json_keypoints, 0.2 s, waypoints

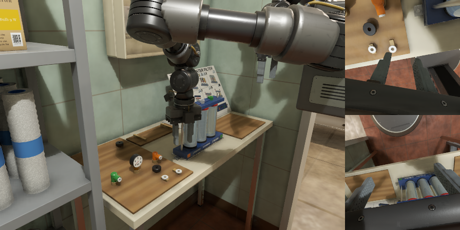R 281 -2 314, 0 0 -100, 0 100 0, 110. L 442 271 116, 0 0 -100, -45 -89 0, 40. Base. Camera -16 883 481, 60 -73 -34, -77 -64 1
{"right": {"points": [281.1, -2.2, 433.8, 281.0, -67.0, 313.7, 281.3, 63.0, 314.0]}, "left": {"points": [441.6, 271.2, 235.7, 428.4, 244.1, 115.7, 455.5, 298.2, 115.7]}, "base": [0.0, 0.0, 0.000]}

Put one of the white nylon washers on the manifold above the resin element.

{"right": {"points": [280.4, -1.0, 433.8, 280.3, -65.9, 313.7, 280.6, 64.1, 313.9]}, "left": {"points": [432.4, 300.5, 190.8, 424.8, 271.1, 70.8, 439.3, 329.8, 70.8]}, "base": [-0.1, 0.0, 0.001]}
